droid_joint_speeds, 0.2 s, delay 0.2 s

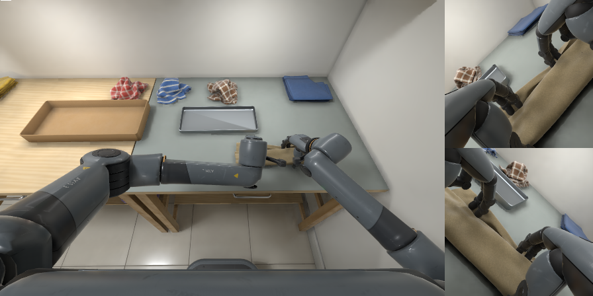R joints -1 46 -25 114 23 -55 28, 524 -263 18, 2 0 -100, 98 19 2, 70, tips 17 4 124, 28 91 125, 6 90 125, -13 40 66. L joints 53 19 -84 91 14 -71 86, 517 -118 19, 3 0 -100, -98 19 -3, 62, tips 17 -9 124, 27 -88 125, 6 -87 124, -13 -40 66. Torso joints 665. Base. Head 0 54. Camera 123 0 629, 58 0 -81, 0 -100 0

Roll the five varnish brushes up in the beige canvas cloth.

[-0.05, 0.00, 0.00, 0.03, -0.03, 0.01, 0.01, 0.35, 0.000, 0.007, 0.000, 0.000, -0.009, 0.000, 0.000, -0.013, 0.000, 0.000, 0.000, 0.000, -0.02, 0.01, -0.01, 0.05, -0.02, -0.03, 0.01, 0.62, 0.000, -0.027, -0.003, -0.004, 0.021, 0.000, 0.000, 0.020, 0.000, 0.000, -0.001, -0.007, 0.000, 0.000, 0.000, 0.00, 0.00, 0.00]
